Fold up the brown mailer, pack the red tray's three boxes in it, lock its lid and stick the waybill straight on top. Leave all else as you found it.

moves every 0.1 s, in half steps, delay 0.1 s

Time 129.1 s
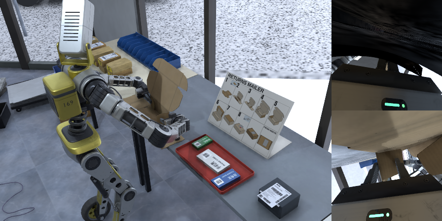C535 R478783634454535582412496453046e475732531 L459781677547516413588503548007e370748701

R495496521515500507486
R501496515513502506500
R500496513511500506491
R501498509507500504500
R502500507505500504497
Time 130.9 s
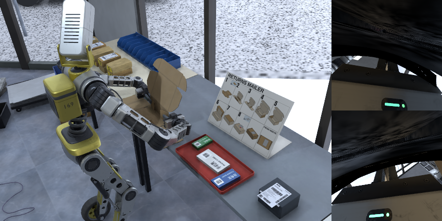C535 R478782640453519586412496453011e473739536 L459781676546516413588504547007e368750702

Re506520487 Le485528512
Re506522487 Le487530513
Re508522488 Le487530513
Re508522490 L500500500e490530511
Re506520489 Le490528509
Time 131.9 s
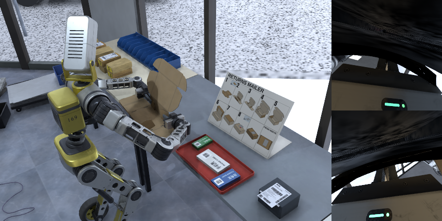C535 R478782640453519586412496452011e477749530 L459781676546516413588504547007e364764708

hold
hold
R500500500
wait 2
R506500506500498500500 L507500504
R516496516 L516498514500498500500
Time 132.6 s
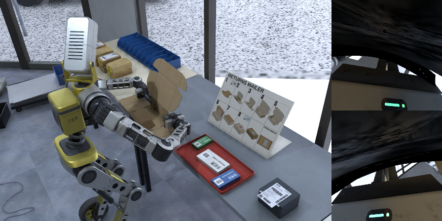C535 R478782640453519586412496453011e477750530 L459781676546516413588503547007e363764708

R531496527500496500500 L528498524500496500500
R541498535500496500500 L536500531500494500500
R549500542500494500500 L542500537500492500500
R554500548500494500500 L547500541500492500500
R554500548500494500500 L549500542500492500500
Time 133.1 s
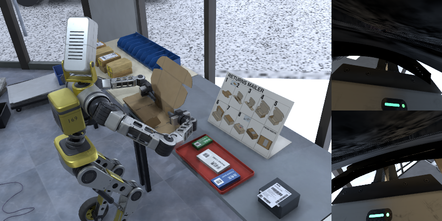C535 R487781648449519584414496449011e480751541 L466781683549515414586504550007e371763707

R552502545500494500500 L548500539502492501500
R545502541 L541500535
R535500533501498498511 L533500528501494498500
R523500520501498498500 L522500516
R509500510
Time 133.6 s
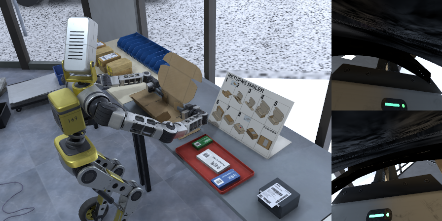C535 R499781659445519582417496445015e482751563 L477781693553516417584504554007e386758705

hold
hold
R510496482
R525488456500500500511
R537482434498500499500
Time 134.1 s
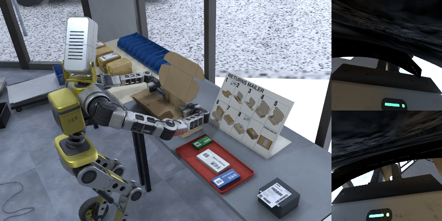C535 R501781659445519581417497444022e482750565 L479781694554516417583503555007e387758705

R536480430496500499494 L499500502
R531482428492500493500
R526484422486500487493e512464432
R523486419480500483500
R521488420479498482493
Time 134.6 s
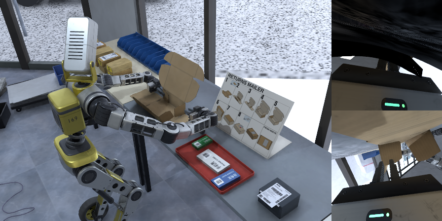C535 R510776640446527580417498445016e485744552 L479781694554516417583503555007e387758705

R521492420480498485500
R521494420480500485500
R521506420480500485500
R518518422481498487491
R518524422482498490500 L500492500
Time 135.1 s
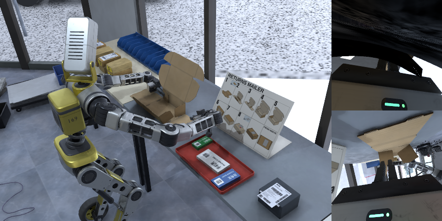C535 R516775618452550573416500445009e485735536 L478781694554516417583503555007e387758705

R520524422485500489500 L500480500
R515518442488500492500 L500466500
R507510473 L501454498
L502452501
L502456501
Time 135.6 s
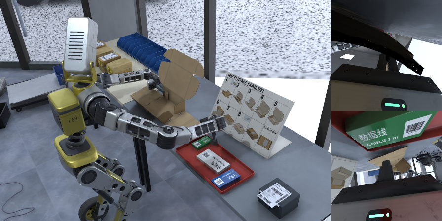C535 R520780602456561566417500445000e483733529 L479774694554516418583503555007e385757707

L500468500
hold
hold
L500500500
hold
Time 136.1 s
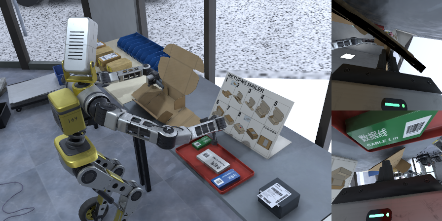C535 R520780602456561566417500444000e483733530 L479767694554516418583503555007e384755708

R502512507499500497500 L500496500
R505534516495500496500 L500488500
R506544521495500496500 L502484501
R505540516496500499500 L500486500e497490508
R499528516 L500492500
R488514523 L500496500
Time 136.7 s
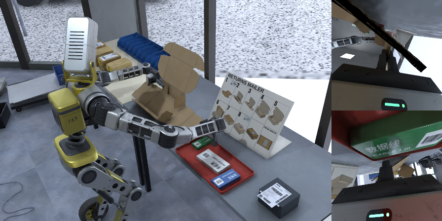C535 R521787606457564564417500444000e484735534 L479765694554516418583503555007e383754709

R482504528
R483500526
R485490514 L500510500
R486474497e498480476 L500526500
R488468492 L498540499
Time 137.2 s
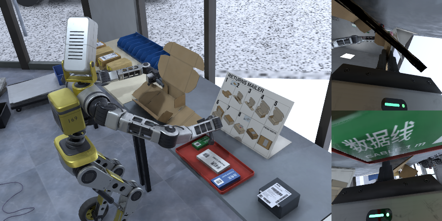C535 R517789611457564563417500444000e484736535 L479765694554516418583503555007e383754709

R492476497 L498546499
R495480509 L500548500
R497476516 L500550500
R493466521 L501540498
R483454524 L501530498
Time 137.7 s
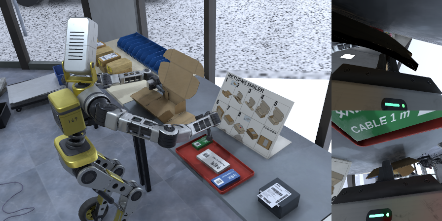C535 R515782612457564564417500444000e484732532 L479777694554515417583503555007e386757706

R476452528501500496500 L501516498
R468460533504500495522 L500506500
R459470528504500489500
R451474519501502477540
R446478511499502470523
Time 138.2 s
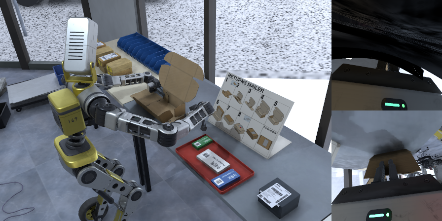C535 R506770620462566565417507445036e483728526 L479781694554515417583503555007e387758705

R444484509500502468528
R447492507500504468500
R447500507500504468522
R449504506500504468500
R454506506499506470515
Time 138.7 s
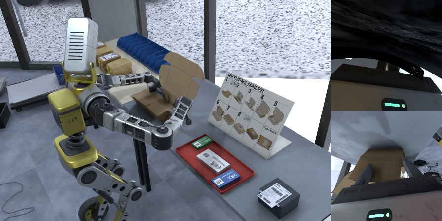C535 R493768622483574565420529447090e478724518 L479781694554515417583503555007e387758705

R459510507498506474500
R467510510499504477500
R478508509499504483500
R490504505
hold
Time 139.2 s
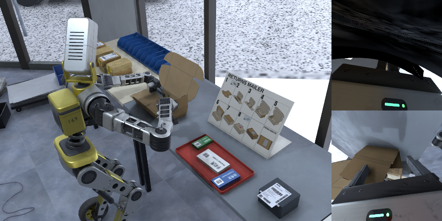C535 R483770624504576565426546451105e477723516 L479781694554515417583503555007e387758705

hold
R497500508505506497504
R492498516509514497500
R487498521506522496500
R486498523499526496500
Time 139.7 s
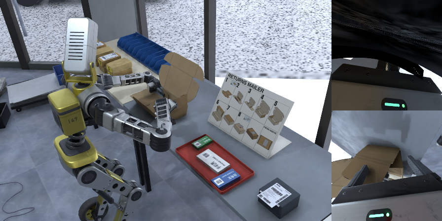C535 R482770625509573567424549457109e477724516 L479781694554516417583503555007e387758705

R486500523496528494500e526508549
R489500521494528494492
R496498520499522491500
R501500515501514490488
R504500512502510488500
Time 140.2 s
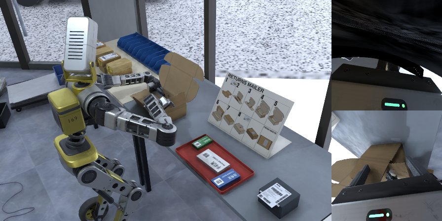C535 R479769631529573561419553475101e483727528 L479781694554515417583503555007e388757704

R506498513503508486495
R506500513504504487500
R505500510506502489500
R502500507504500493500
hold
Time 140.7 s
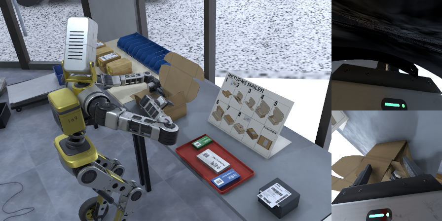C535 R481769634541567562425563481088e485731533 L479781694554516417583503555007e388757704

hold
hold
R500500506502490494495
R501502511503478491492
R498502512501468492500
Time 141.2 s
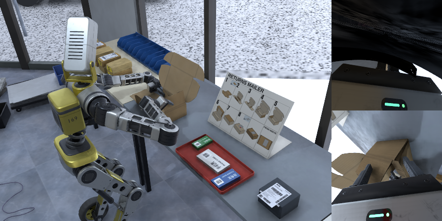C535 R481769635540565565428566479080e484731533 L479781694554515418583503555007e388757704

R494502513496464494497
R491502514489468494500
R490506516484474497496e512474521
R489510520477482499500
R489512521473488499495
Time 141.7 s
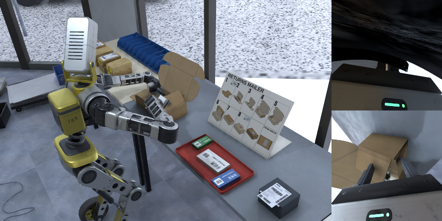C535 R479770638525569568440566455074e485727531 L479781694555515418583503556007e387758705

R487516521470496502500
R485518518467500504497
R489520515467506504500
R490518511470510502500
R494512506480508502500
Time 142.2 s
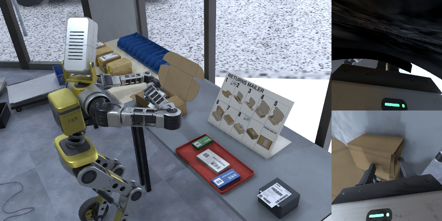C535 R476774643523586546439550439066e489722548 L479781694555515418583503556007e387758705

hold
hold
R499512504485502506494 L503502499
R498518506472504509491 L504502499
R498520506468504514500
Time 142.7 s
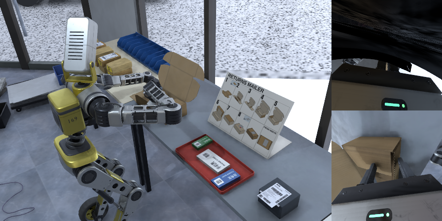C535 R475776644522591534435540435057e490721556 L479781694554515418583503555007e388758705

R501518503469504517500
R503518499471504518500
R503518497472504520500
R504518495473506523500
R504518493477506524503
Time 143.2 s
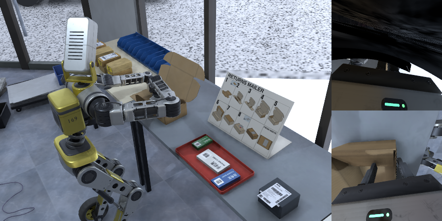C535 R475780644508599508429511430057e489720569 L479781694554515417583503555007e388757704

R504512493486504516500
R504504495494502506495 L502502501
hold
hold
R502502501
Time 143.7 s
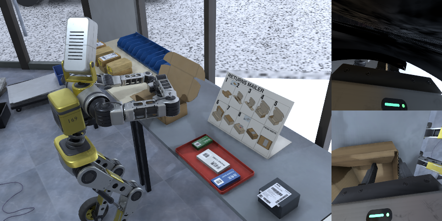C535 R476782643498600499427498432055e489721573 L479781694554515417583503555007e388757704

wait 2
R496502488503494499528
R489504475503484497540
R491504472501474496529
R498502474500468500500
R508500482499466502500
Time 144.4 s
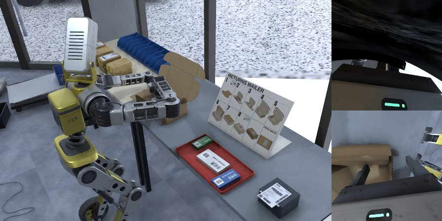C535 R474782639500600500435501424102e489721569 L479781694554515417583503555007e388757704

R515500488500464500500
R518502491498464499500
R517502493498464499500
R519502494498464499500
R520500496500464500503
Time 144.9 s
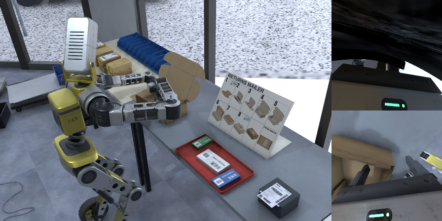C535 R478782636500600500468500405102e490721564 L479781694554515417583503555007e388757704

R520500496500464500500
R520502498500464500490
R521502501498464499500
R520502503498464499494
R519500506498464499500
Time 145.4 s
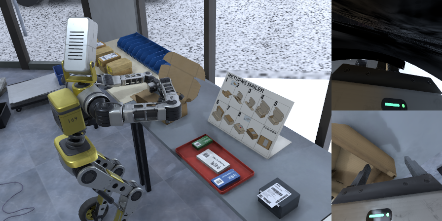C535 R483782635500600501499501400095e490721563 L479781694554515417583503555007e388757704

R520500509500464500490
R519500513500464500500e499492510
R517502512500464500490 Le499496502
R514504513498464499500
R512504515498464499485
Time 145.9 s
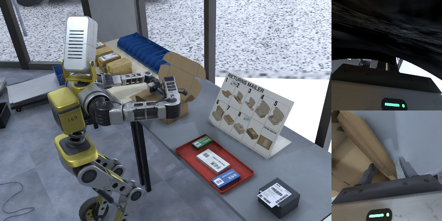C535 R487781638500600501533501405069e490720566 L479781694554515417583503555007e389756704

R510500520500464500500
R507502517500468500500
R502502511500480500500
hold
hold
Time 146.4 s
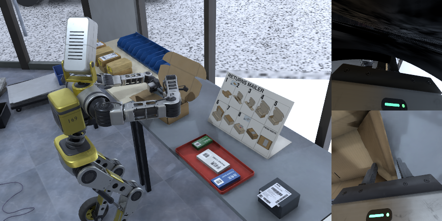C535 R489782642500600500559500419054e489721570 L479781694554515417583503555007e388757704

hold
R503504503500494500493
R504506506500488500484
R504510501498490499500
R503512497501496498490
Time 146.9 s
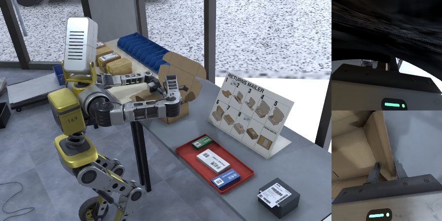C535 R490782642499600500562500422039e489721570 L479781694554515417583503555007e388757704

R506514494
R504516495500500500490
R505514491497500501492
R508518490498500499490
R508522488498500499490
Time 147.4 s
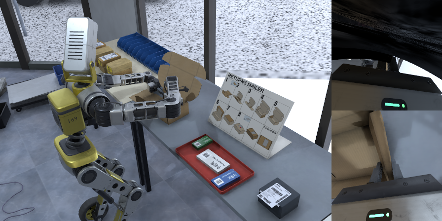C535 R491783641500600501564501423026e489722569 L479781694555515418583503556007e388757704

R509526486496500499490
R508528488494500498490
R508530488492500497490
R508530488492500497490
hold
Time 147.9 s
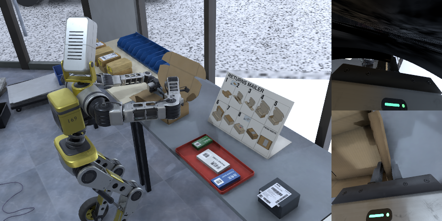C535 R491783641499600503564503423023e489722568 L479781694555516418583503556007e388757704

hold
R506522489
R505514491
R505506491
R505500491
R504500493495500496500
R504500493495500496490
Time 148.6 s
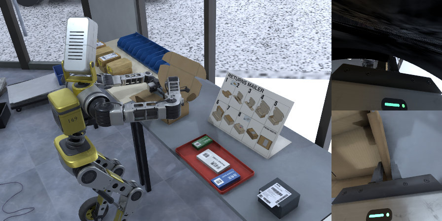C535 R492783640498600502564503423020e489722567 L479781694554515417583503555007e388757704

R504500495497500497491
R502500494497500497491
R501502498496500499493
R500502500498500499494
R500502500498500499494
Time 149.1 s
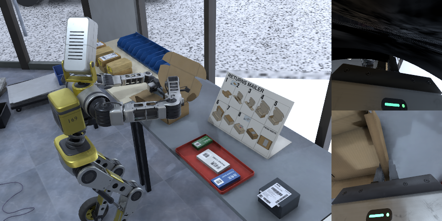C535 R492783640500600501564501423012e489721568 L479781694554515417583503555007e388757704

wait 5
R500504500
R500508500
R500514500
R500520500
R500526500
R501528498
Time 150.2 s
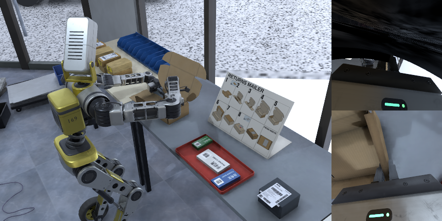C535 R492783640500600500564500423012e489721568 L479781694554516418583503555007e388757704

hold
hold
R501526498500500500514
R500524500500500500503
hold
R500498500
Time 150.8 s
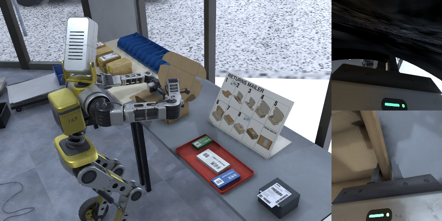C535 R492786640500600500564500423017e489723568 L479781694554515417583503555007e388757705

hold
hold
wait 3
R499500502498500499508
R499500504
R499498504500500500500
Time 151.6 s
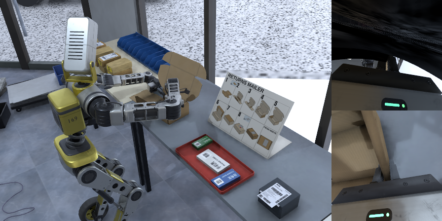C535 R492786640500600500564500423020e489723568 L479781694554515417583503555007e388757704

hold
hold
hold
R501500496500500500494
R504500495500500500488
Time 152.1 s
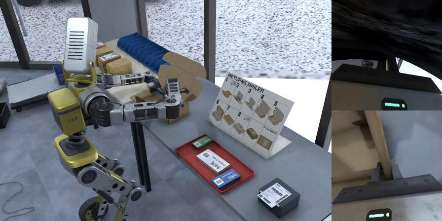C535 R492786640500600500564500423021e489723568 L479781694554515417583503555007e388757704

R504502495
R503502497
R504502495
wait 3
R501504496
R501508496
